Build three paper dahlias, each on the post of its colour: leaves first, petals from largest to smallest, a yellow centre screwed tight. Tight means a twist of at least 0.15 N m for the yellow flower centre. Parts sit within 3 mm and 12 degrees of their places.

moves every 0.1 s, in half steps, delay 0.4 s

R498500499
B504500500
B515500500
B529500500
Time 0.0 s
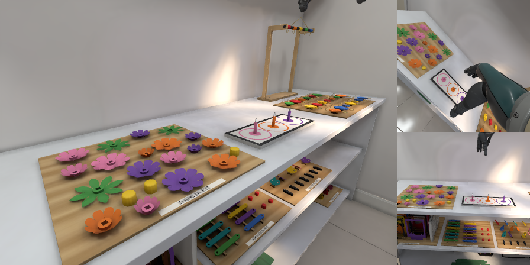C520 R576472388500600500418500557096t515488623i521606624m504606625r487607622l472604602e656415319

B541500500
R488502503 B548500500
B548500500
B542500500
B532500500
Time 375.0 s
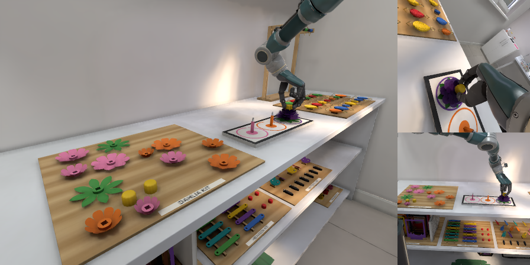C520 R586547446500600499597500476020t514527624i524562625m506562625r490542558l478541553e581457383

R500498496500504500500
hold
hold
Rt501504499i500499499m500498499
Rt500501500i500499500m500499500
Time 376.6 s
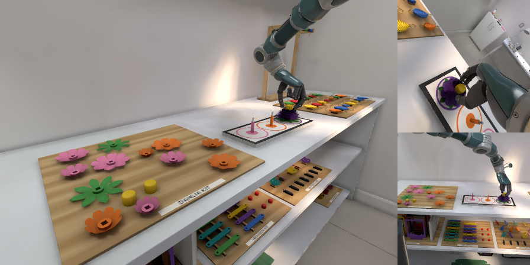C520 R586547446500600499591499458039t515520624i524576625m506573626r490541562l479540555e576460384

R502496496500492500500r500500502l500500502
R500496496500484500500
R501496494500474500500r500499501l501499502
R502496495502466501500
R502496496502464501500
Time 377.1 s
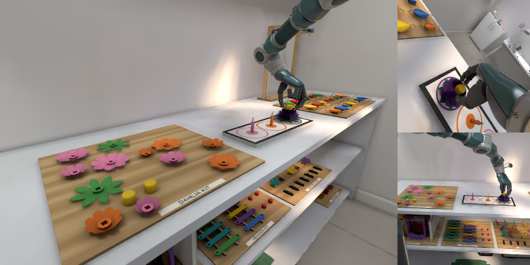C520 R586547446500600499592499460038t515520624i524574625m506574626r490541565l478540558e577460384

R500496496500464500500
R499498497500462500500
R501498498500462500500
R502498496500462500500
R500496496500462500500
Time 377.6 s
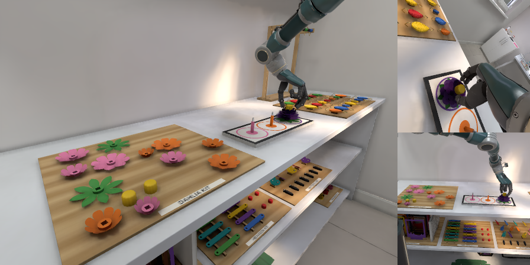C520 R587547446500600499599500485038t515520624i524574625m506574626r490540566l479539560e584455383

R500496496500464500500
R501498498502464501500
R501498498502462501500
R499498497500462500500
R500498496500462500500
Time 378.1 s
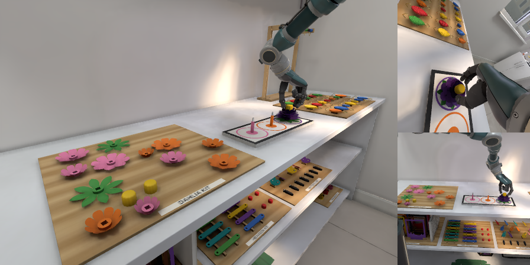C520 R587547446501600499597499523038t515520624i524574625m506574626r490540566l479539560e592447381

R500498496499462502500
R501498498500464500500
R499498497500464500500
R499498497500462500500
R502498496502462501500
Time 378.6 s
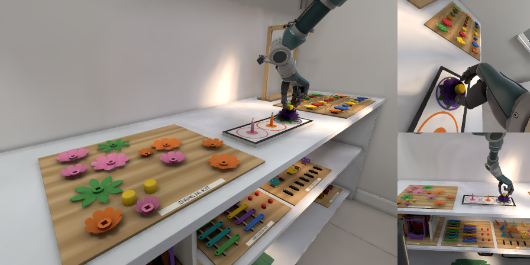C520 R586547446501600500583500556038t515520624i524574625m506574626r490540566l479539560e596441379

R501498498502462501500
R501498498500464500500
R499498497500464500500
R500498496499462502500
R500498496500462500500
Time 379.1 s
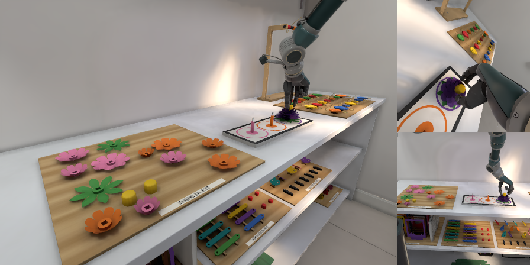C520 R586547446501600500562499579038t515520624i524574625m506574626r490540566l479539560e598436378

R501498498502462501500
R499502497502464501500
R501500498500468500500
R499498497500476500500
R499498497500486500500
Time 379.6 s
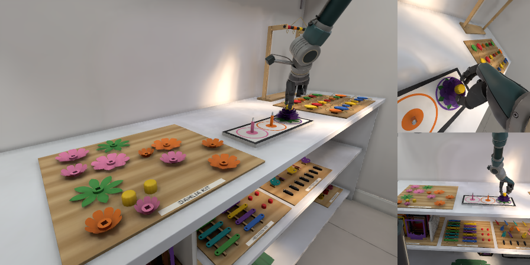C520 R586547446501600500531500595038t515520624i524574625m506574626r490540566l479539560e600432377

hold
hold
Rt500501500i500499500m501498500
Rt500505500i500496500m501494500
R500498496i500496500
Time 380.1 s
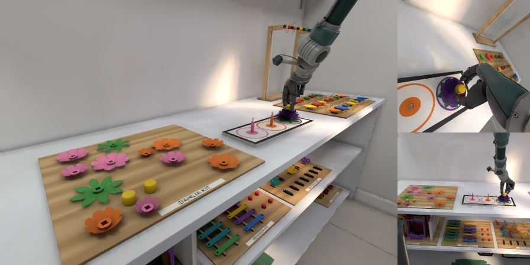C520 R586547446501600500509500600038t515520624i524574625m506574626r490540566l479539560e600431377

Rt500505500i500496500m500494499
Rt500504500i500496500m500494499
Rt500504500i500496500m500494500
Rt500504500i500496500
Rt500499500i500496500m500501500
Rt500499500i500496500
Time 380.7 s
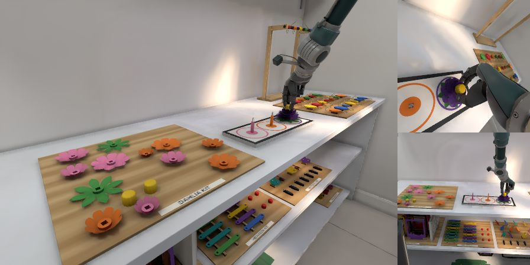C520 R586547446501600500509500600026t515526624i524568625m507566625r490540566l479539560e600431377

Ri500495500
Rt500502500i500499500m500498500
Rt501507499i499498499m499496499r500500499l500500499
Rt501506499i499499499m499497499r500500497l500500497
Rt500506499i500497499m500497499
Rt500506499m500497499r500500497l500500497
Ri500496499m500496499r500500497l500500498
Rl500501498
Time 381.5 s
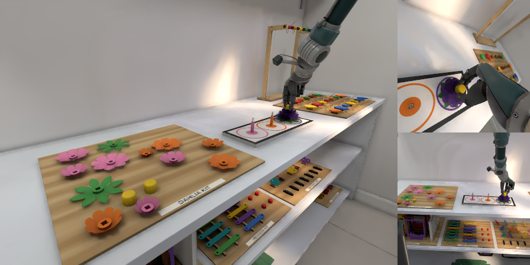C520 R586547446501600500509500600021t515528625i523563625m506564625r490540565l479539559e600431377

Rt500506498r500501497l501501498
Rt500507498
Rl500501498
R501498498502504501500r499501498
R501498498500510500500i499496499
R502498496500520500500t500508498l500500499
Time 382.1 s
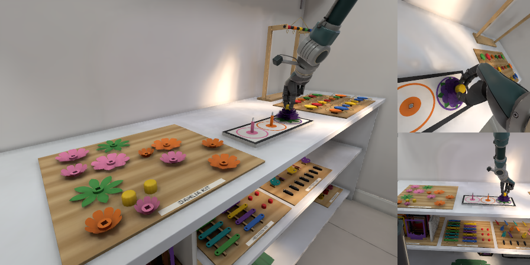C520 R586547446501600500509500600020t515528624i524563625m506563625r490541560l479540554e600431377

R502498496500530500500r500501499
R500498496500536500500t501508498
R500498496500538500500r500501499
R499498497500538500500m500496498l500501499
R501498498500538500500
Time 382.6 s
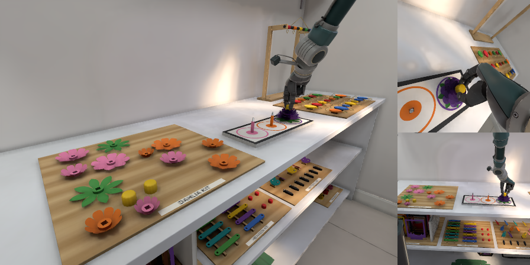C520 R586547446501600500520500598020t514528624i524563625m506563625r490542558l478541553e600431377

R502498496500538500500t502508498m500495498r500500499
R499498497500538500500t502509498
R499498497500538500500
R499498497500536500500
R500498496501536498500
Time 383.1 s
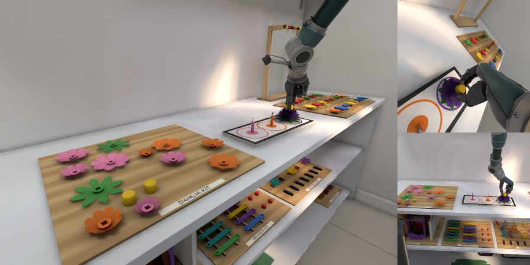C520 R586547446500600500555500583019t514529624i524562625m506563625r490543557l478542552e599435378

R500498496501538498500
R501498498500538500500
R499498497500538500500
R500498496500538500500
R502498496500538500500e478524510
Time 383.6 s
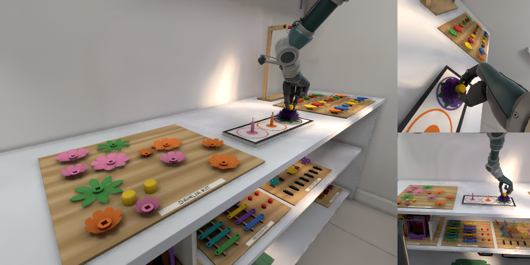C520 R586547446501600500578499562019t514529624i524563625m506563625r490543556l478542551e597439379

R502498496500538500500
R499498497500536500500
R499498497500536500500
R499498497500538500500
R502498496500538500500
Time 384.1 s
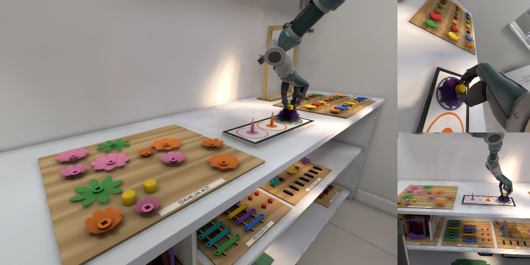C520 R587547446500600500595500531019t514529624i524563625m506563625r490543556l478542551e593445381

R502498496500538500500
R502498496500538500500
R500498496500538500500
R500498496500536500500
R501498494500536500500
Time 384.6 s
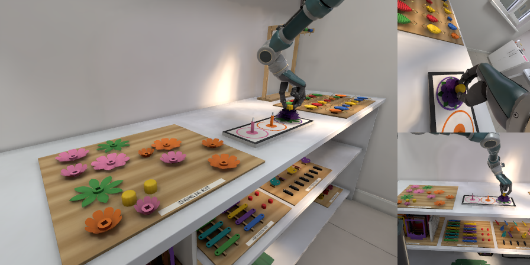C520 R586547446500600499600500497019t514529624i524562625m506563625r490543556l478542551e588451382

R501498494500530500500
R500498496500520500500
hold
Rt503508498i499496499
hold
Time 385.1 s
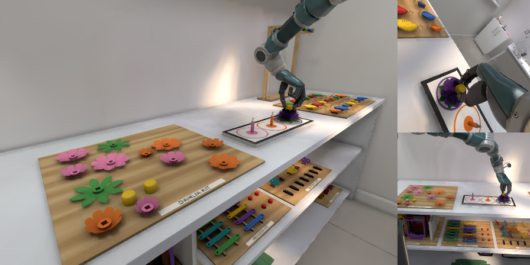C520 R586547446500600499593500463019t514529624i524563625m506563625r490543556l478542551e580458384

hold
Rt501505499i500497499m500497499
Rt500501500i500499500m500499500
Rt499499500i500501500m500501500
Rt500498500i500502500m500502500
